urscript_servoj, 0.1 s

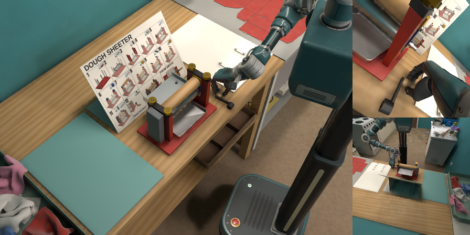R joints 31 52 -89 121 -5 -75 100, 360 -137 24, 0 0 -100, 98 -19 0, 17, tips 15 30 124, 24 62 125, 6 63 125, -10 40 59, -21 40 54. Torso joints 843. Base. Camera 90 884 1220, 25 -55 -80, -91 -42 0
servoj([0.5462, 0.9090, -1.5498, 2.1065, -0.0844, -1.3088, 1.7404])
rq_move(209)
set_thumb([0.015, 0.030, 0.124])
set_index([0.024, 0.062, 0.125])
set_middle([0.006, 0.063, 0.125])
set_ring([-0.010, 0.040, 0.059])
set_little([-0.021, 0.040, 0.054])
set_torso([0.843])
set_base([0.000, 0.000, 0.0000])

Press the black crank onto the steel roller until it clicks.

servoj([0.5606, 0.9246, -1.5368, 2.1348, -0.0600, -1.3204, 1.7228])
rq_move(248)
set_thumb([0.017, 0.054, 0.115])
set_index([0.022, 0.050, 0.121])
set_middle([0.005, 0.052, 0.121])
set_ring([-0.010, 0.041, 0.058])
set_little([-0.021, 0.041, 0.052])
